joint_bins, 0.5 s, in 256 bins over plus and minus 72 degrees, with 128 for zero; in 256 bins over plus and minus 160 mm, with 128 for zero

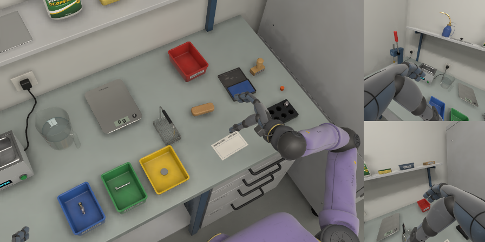R joints 93 47 -46 129 52 -104 119, 482 -200 421, 58 52 -63, 72 -68 11, 83, tips 17 -11 104, 26 92 107, 7 92 107. L joints 31 78 25 124 83 -90 94, 409 404 407, 49 -60 -63, -73 -68 9, 83, tips 17 11 104, 26 -92 107, 7 -92 107. Torso joints 373. Camera 78 245 1393, 41 -26 -87, -49 -87 4

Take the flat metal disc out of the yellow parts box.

117 119 144 134 120 115 121 255 128 128 128 128 128 128 128 128 128 128 120 136 132 125 120 127 255 128 128 128 128 128 128 128 128 128 93
